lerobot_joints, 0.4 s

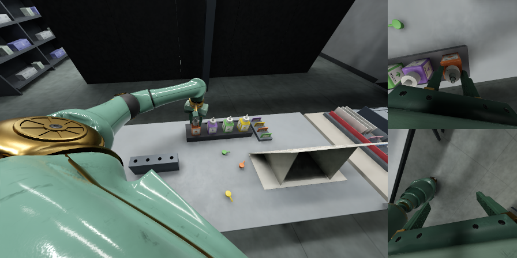R joints 109 13 67 106 23 131 8, 200 -584 439, 0 0 -100, 0 -100 0, 110. L joints 54 48 -55 83 100 -111 -96, 497 357 126, -1 1 -100, -38 93 2, 41. Torso joints 401. Base. Head 39 49. Camera 106 49 636, 51 42 -75, 63 -77 0
{"right_j1.pos": 109.0, "right_j2.pos": 13.0, "right_j3.pos": 67.3, "right_j4.pos": 105.7, "right_j5.pos": 22.9, "right_j6.pos": 130.7, "right_j7.pos": 8.4, "right_grip.pos": 100, "left_j1.pos": 54.0, "left_j2.pos": 48.3, "left_j3.pos": -54.6, "left_j4.pos": 83.0, "left_j5.pos": 99.8, "left_j6.pos": -110.6, "left_j7.pos": -95.6, "left_grip.pos": 38, "t1.pos": 401.4, "forward.pos": 0.0, "left.pos": 0.0, "turn_left.pos": 0.0, "pan.pos": 39.3, "tilt.pos": 48.7}

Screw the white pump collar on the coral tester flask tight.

{"right_j1.pos": 109.0, "right_j2.pos": 13.0, "right_j3.pos": 67.3, "right_j4.pos": 105.7, "right_j5.pos": 22.9, "right_j6.pos": 130.7, "right_j7.pos": 8.5, "right_grip.pos": 100, "left_j1.pos": 55.7, "left_j2.pos": 49.2, "left_j3.pos": -57.4, "left_j4.pos": 82.7, "left_j5.pos": 101.1, "left_j6.pos": -108.7, "left_j7.pos": -47.7, "left_grip.pos": 38, "t1.pos": 401.5, "forward.pos": -0.1, "left.pos": 0.1, "turn_left.pos": 0.0, "pan.pos": 39.2, "tilt.pos": 48.7}
